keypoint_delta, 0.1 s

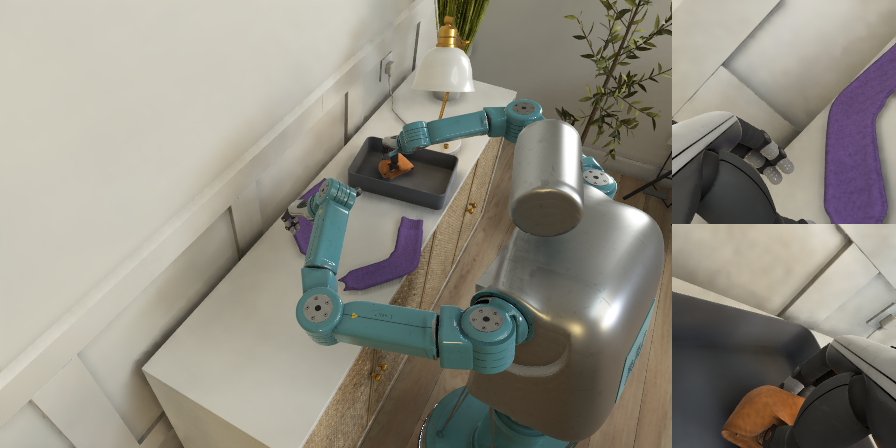R 163 1027 1252, -2 100 6, -32 -7 95, 11, tips 15 32 124, 21 58 125, 4 58 126. L -81 974 916, -1 100 1, 83 2 -56, 47, tips 15 -16 124, 21 -78 125, 4 -78 125. Base. Camera 1063, 0 72 70, 100 0 0

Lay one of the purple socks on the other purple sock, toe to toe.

R501500500502500496500500504t500500500i500501500m500501500 L500500500503500498496500503t500500500i500500500m500500500 B500500500
